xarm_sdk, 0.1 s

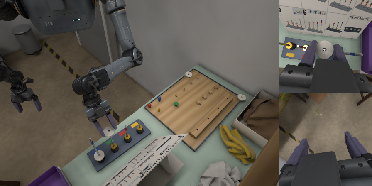R 303 -301 832, 25 -5 -97, -18 -98 0, 94. L 621 115 970, 57 24 -79, 39 -92 0, 45. Base. Camera 996 168 1632, -62 14 -77, 25 97 -2
right.set_servo_cartesian([302.9, -301.1, 831.5, 180.0, -14.7, -10.1])
right.set_gripper_position(850)
left.set_servo_cartesian([620.9, 114.9, 969.9, 179.8, -38.2, 23.2])
left.set_gripper_position(410)
base.move(0.0, 0.0, 0.0)

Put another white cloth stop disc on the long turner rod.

left.set_servo_cartesian([620.9, 114.9, 962.4, 179.8, -38.2, 23.2])
left.set_gripper_position(320)
base.move(-0.2, 0.0, 0.0)
